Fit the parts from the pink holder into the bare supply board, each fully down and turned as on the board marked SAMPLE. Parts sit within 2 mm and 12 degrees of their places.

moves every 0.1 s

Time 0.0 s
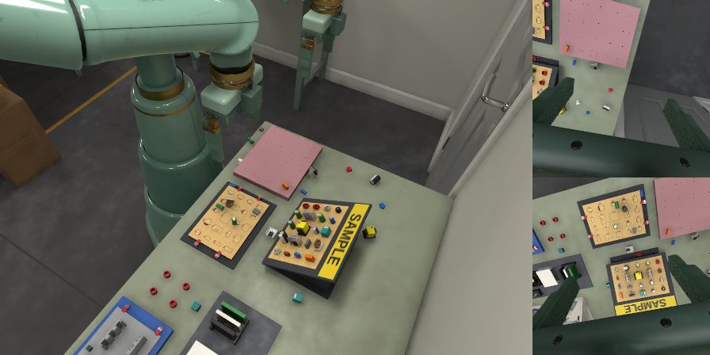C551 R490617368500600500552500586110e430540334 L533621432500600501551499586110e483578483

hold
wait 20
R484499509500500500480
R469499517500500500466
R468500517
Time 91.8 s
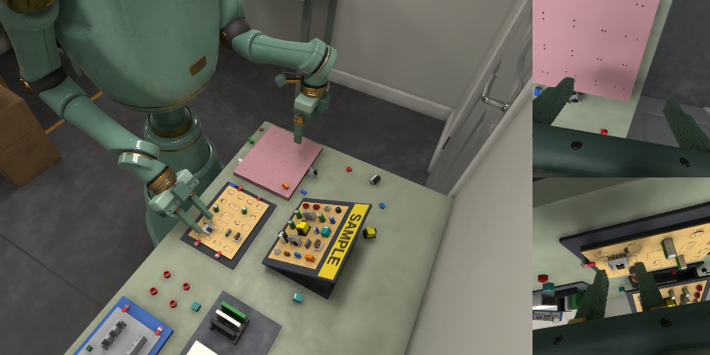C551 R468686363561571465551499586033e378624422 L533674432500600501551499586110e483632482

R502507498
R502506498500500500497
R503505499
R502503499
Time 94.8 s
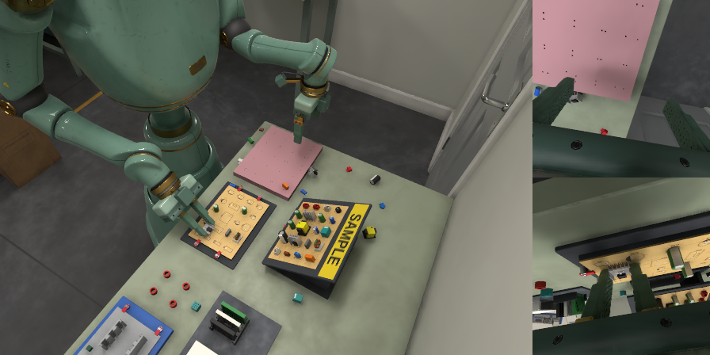C551 R470689362561570464551500586024e372625406 L533674432500600501551499586110e483632482

Re489497461
Re492495460
Re495494458
R500496500e497493460
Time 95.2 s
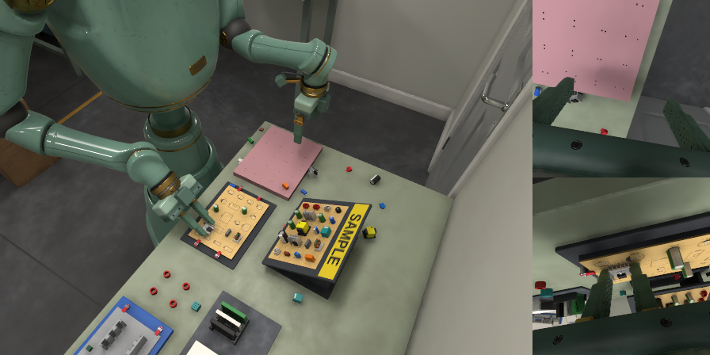C551 R469689362561570463551500586024e369623389 L533674432500600501551499586110e483632482

R500483500e495492473
R501474501502501501500
R501481501507505502500
R501493501511508503500
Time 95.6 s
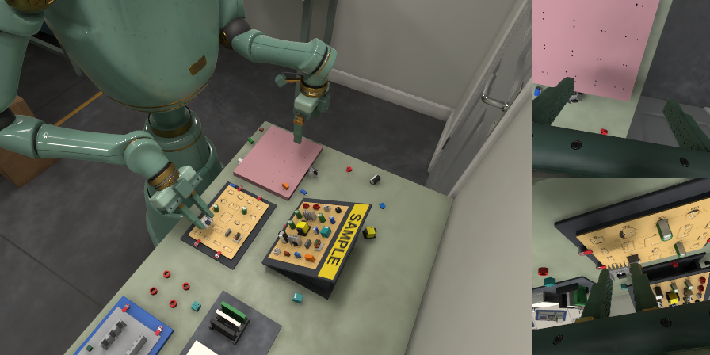C551 R470681362558574466555495583024e367621381 L533674432500600501551499586110e483632482

R502499501513509503500
R502500501513510503500
R501500501514510504500
R502499501514510504500
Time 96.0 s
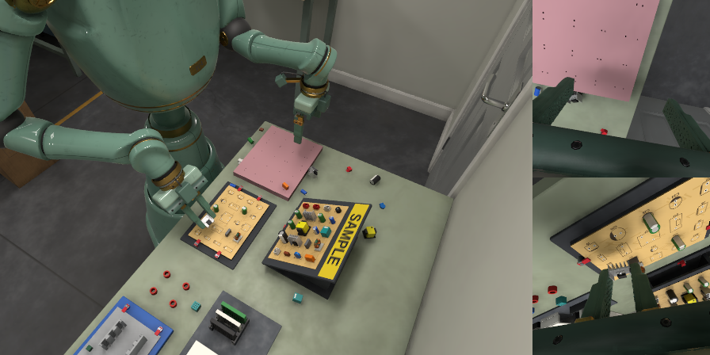C551 R470681362549583474568482572024e371623382 L533674432500600501551499586110e483632482

R502499501514510504500
R502500501514510504500
R502500501513509503500
R501500501513509503500
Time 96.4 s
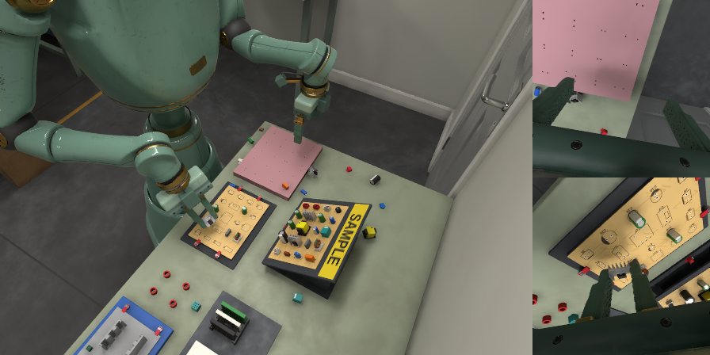C551 R471681362542589485578472556024e376626383 L533674432500600501551499586110e483632482

R501499501514510504500e511504495
R502500500514510504500e511503489
R502500500513510504500e511503490
R501499500513510504500e511503495
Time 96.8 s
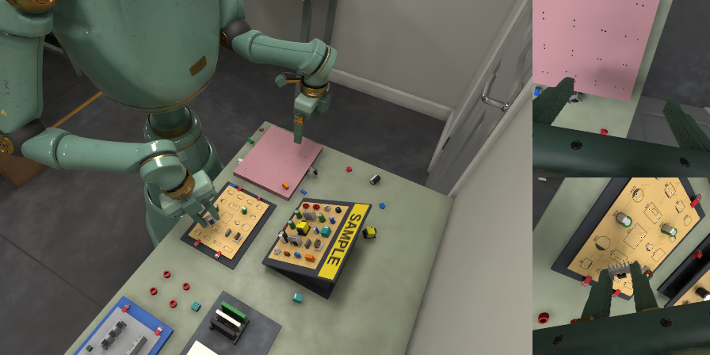C551 R472681362536593498587468537024e381628380 L533674432500600501551499586110e483632482

R501499500514510504500
R502499500514509503500
R502499500513509503500
R502500500513510504500
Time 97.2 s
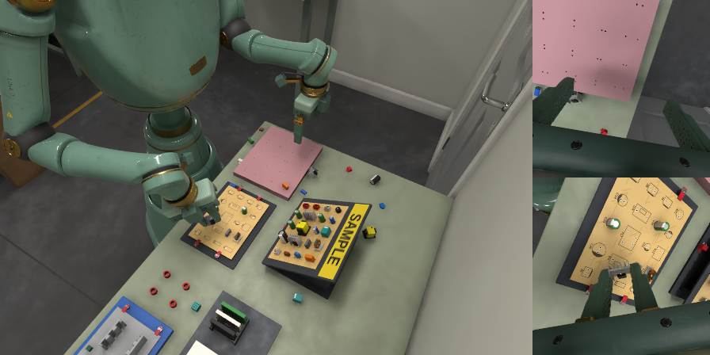C551 R473680362532594513593466516024e385629378 L533674432500600501551499586110e483632482

R502500501514510504500
R501499501514510503500
R501499500514510503500
R501500500514510504500
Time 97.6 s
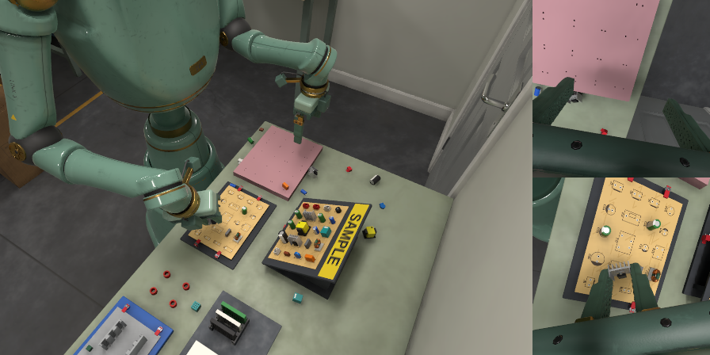C551 R474681362530591528595470495024e389629376 L533674432500600501551499586110e483632482

R501500499513510504500
R501500500513509503500
R501500500513509503500
R502500499513510504500
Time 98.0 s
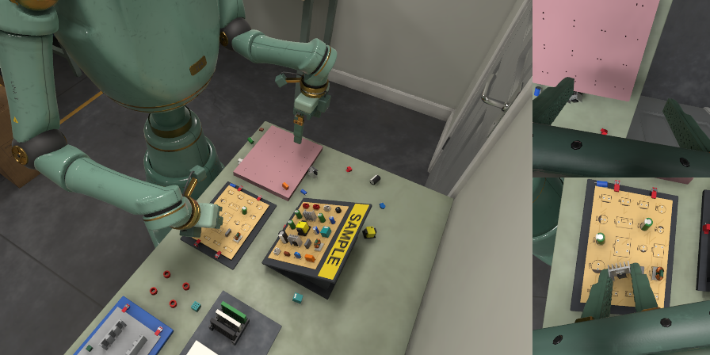C551 R474681362530586542595478476024e392629373 L533674432500600501551499586110e483632482

R501500500514510504500
R501500500514510503500
R501500500513510503500e506501499
R501500500513510503500
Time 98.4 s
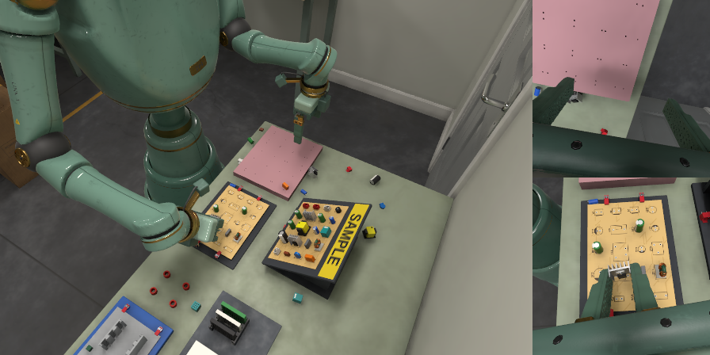C551 R475681362534577554590490458024e395629371 L533674432500600501551499586110e483632482

R501500500513509503500
R501503500512508503500
R500512500507505502500
R499518500502502501500
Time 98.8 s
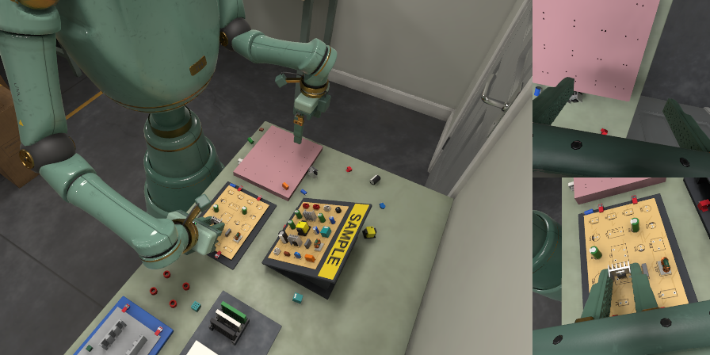C551 R475685361536570561586500449024e397629370 L533674432500600501551499586110e483632482

R500513501
hold
hold
hold
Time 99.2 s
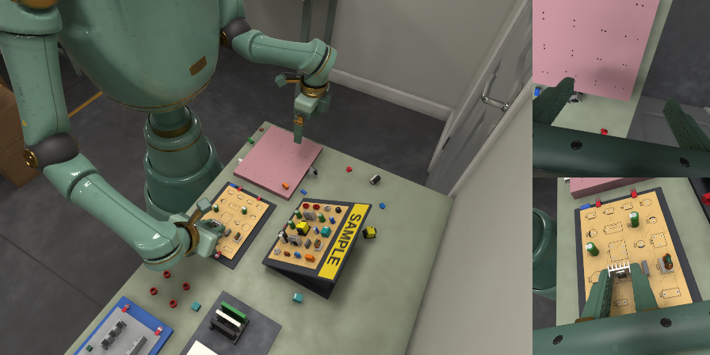C551 R475687362536571561586500449024e398630371 L533674432500600501551499586110e483632482

R499500499
R498500499
R499501500
hold
